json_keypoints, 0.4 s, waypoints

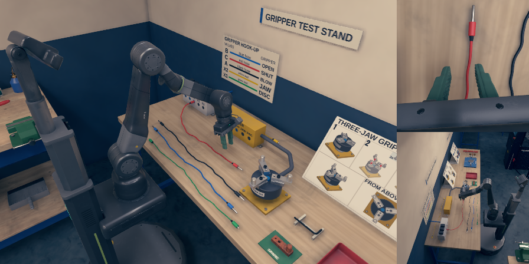R 499 -152 945, 4 -19 -98, -98 -21 0, 36. Base. Camera -210 -913 1764, 47 66 -59, 81 -59 -2
{"arm": {"points": [494.3, -128.5, 1063.1, 526.2, -146.0, 945.4, 471.9, -157.5, 945.5]}, "base": [0.0, 0.0, 0.000]}

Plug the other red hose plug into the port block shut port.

{"arm": {"points": [488.2, -186.9, 1025.7, 518.4, -208.7, 908.3, 463.0, -213.7, 908.2]}, "base": [0.1, 0.0, 0.000]}
